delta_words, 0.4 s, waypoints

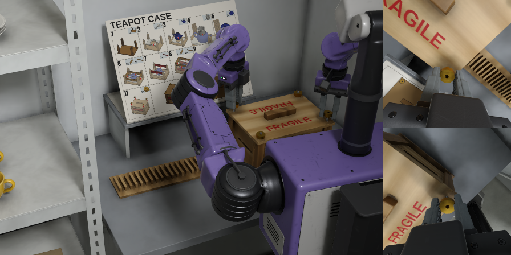R 404 946 1553, 0 100 1, 96 0 -28, 26. L 133 943 1606, 7 100 6, -59 9 -80, 26. Base. Camera 1133, 0 54 84, 100 -1 0

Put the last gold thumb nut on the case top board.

R right 1 down 2 near 1 tipaway 0 close 25 L right 0 close 26 B500500500
